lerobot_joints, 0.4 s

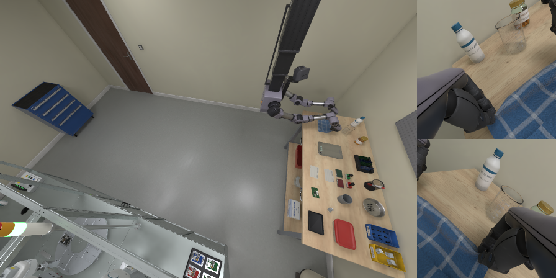R joints 56 -13 50 -3 -70 2, 745 -104 139, -1 10 -100, 99 15 0, 0, tips 14 39 124, 21 51 126, 5 51 125, -12 43 56, -28 40 51. L joints 58 -14 46 -3 -68 2, 751 96 139, -1 -10 -100, -99 16 0, 0, tips 15 -39 125, 21 -50 125, 5 -50 126, -11 -47 122, -28 -48 110. Torso joints 413. Base. Camera -222 -1352 1594, -23 48 -85, 96 28 -11
{"right_j1.pos": 56.5, "right_j2.pos": -13.4, "right_j3.pos": 49.9, "right_j4.pos": -3.1, "right_j5.pos": -69.8, "right_j6.pos": 2.0, "right_grip.pos": 0, "right_thumb_x.pos": 14.2, "right_thumb_y.pos": 38.5, "right_thumb_z.pos": 124.4, "right_index_x.pos": 20.7, "right_index_y.pos": 51.1, "right_index_z.pos": 125.9, "right_middle_x.pos": 5.0, "right_middle_y.pos": 51.0, "right_middle_z.pos": 124.8, "right_ring_x.pos": -11.8, "right_ring_y.pos": 43.0, "right_ring_z.pos": 55.6, "right_little_x.pos": -27.7, "right_little_y.pos": 39.9, "right_little_z.pos": 50.9, "left_j1.pos": 58.4, "left_j2.pos": -13.8, "left_j3.pos": 45.9, "left_j4.pos": -3.0, "left_j5.pos": -67.7, "left_j6.pos": 2.3, "left_grip.pos": 0, "left_thumb_x.pos": 14.6, "left_thumb_y.pos": -39.2, "left_thumb_z.pos": 124.9, "left_index_x.pos": 20.6, "left_index_y.pos": -49.6, "left_index_z.pos": 125.4, "left_middle_x.pos": 5.0, "left_middle_y.pos": -50.5, "left_middle_z.pos": 126.0, "left_ring_x.pos": -10.8, "left_ring_y.pos": -47.2, "left_ring_z.pos": 121.8, "left_little_x.pos": -28.3, "left_little_y.pos": -48.4, "left_little_z.pos": 109.7, "t1.pos": 412.7, "forward.pos": 0.0, "left.pos": 0.0, "turn_left.pos": 0.0}

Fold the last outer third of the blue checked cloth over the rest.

{"right_j1.pos": 51.1, "right_j2.pos": -14.0, "right_j3.pos": 65.4, "right_j4.pos": -0.5, "right_j5.pos": -80.9, "right_j6.pos": -2.9, "right_grip.pos": 0, "right_thumb_x.pos": 15.8, "right_thumb_y.pos": 49.7, "right_thumb_z.pos": 120.9, "right_index_x.pos": 20.2, "right_index_y.pos": 45.1, "right_index_z.pos": 123.6, "right_middle_x.pos": 5.0, "right_middle_y.pos": 47.8, "right_middle_z.pos": 122.9, "right_ring_x.pos": -11.6, "right_ring_y.pos": 42.4, "right_ring_z.pos": 55.7, "right_little_x.pos": -27.3, "right_little_y.pos": 39.4, "right_little_z.pos": 51.1, "left_j1.pos": 52.8, "left_j2.pos": -14.2, "left_j3.pos": 62.1, "left_j4.pos": 0.2, "left_j5.pos": -79.2, "left_j6.pos": -3.2, "left_grip.pos": 0, "left_thumb_x.pos": 15.9, "left_thumb_y.pos": -51.9, "left_thumb_z.pos": 120.9, "left_index_x.pos": 20.6, "left_index_y.pos": -44.0, "left_index_z.pos": 123.5, "left_middle_x.pos": 5.0, "left_middle_y.pos": -46.2, "left_middle_z.pos": 124.3, "left_ring_x.pos": -11.3, "left_ring_y.pos": -47.9, "left_ring_z.pos": 121.8, "left_little_x.pos": -28.6, "left_little_y.pos": -48.3, "left_little_z.pos": 109.7, "t1.pos": 412.7, "forward.pos": 0.0, "left.pos": 0.0, "turn_left.pos": 0.0}
